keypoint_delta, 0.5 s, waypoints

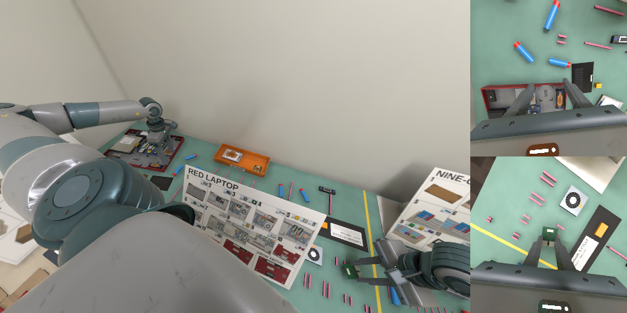R 395 618 54, -13 99 7, 0 -7 100, 32. L -335 593 522, -2 100 -9, -8 -9 -99, 76. Base. Head 40 49. Camera 658, 0 75 66, 100 0 0

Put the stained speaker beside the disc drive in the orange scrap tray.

R500500500500498531501502469 L348500519558500510440498480 B500500500
